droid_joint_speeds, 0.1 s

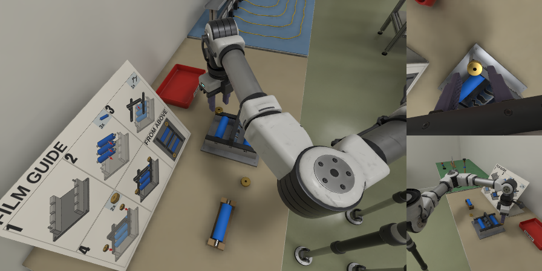R joints -54 92 83 109 86 96 161, 710 -5 97, 0 0 -100, -60 -80 0, 42. Torso joints 602. Base. Camera 590 429 576, 22 -52 -82, -94 -33 -4

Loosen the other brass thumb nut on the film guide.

[0.00, -0.02, 0.03, 0.01, 0.03, -0.03, 0.00, 0.62, 0.000, 0.000, 0.000, 0.00]
